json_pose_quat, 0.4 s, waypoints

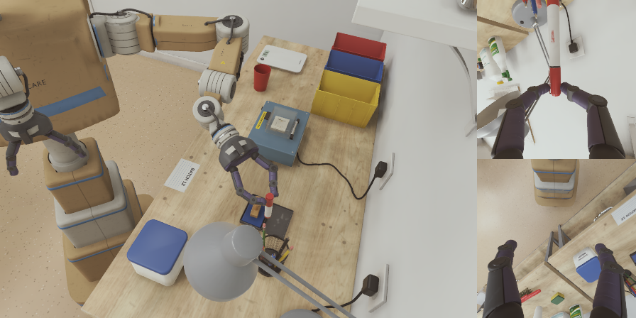R 283 23 1176, 0 0 -100, 0 100 0, 126, tips 0 -74 146, 0 74 147. L 576 455 1203, 93 23 -30, -18 96 19, 15, tips 0 13 146, 0 -18 146. Camera 885 213 1779, -57 30 -77, 40 91 6
{"right": {"position": [0.283, 0.023, 1.176], "rotation": [0.001, 0.000, -1.000, 0.001], "gripper": 0.126, "thumb": [0.000, -0.074, 0.146], "index": [0.000, 0.074, 0.147]}, "left": {"position": [0.576, 0.455, 1.203], "rotation": [0.578, -0.017, 0.805, 0.132], "gripper": 0.015, "thumb": [0.000, 0.013, 0.146], "index": [0.000, -0.018, 0.146]}}

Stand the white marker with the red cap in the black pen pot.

{"right": {"rotation": [0.001, 0.001, -1.000, 0.001]}, "left": {"position": [0.606, 0.486, 1.206], "rotation": [0.601, -0.150, 0.775, 0.127], "gripper": 0.000, "thumb": [0.000, 0.003, 0.142], "index": [0.000, -0.002, 0.140]}}
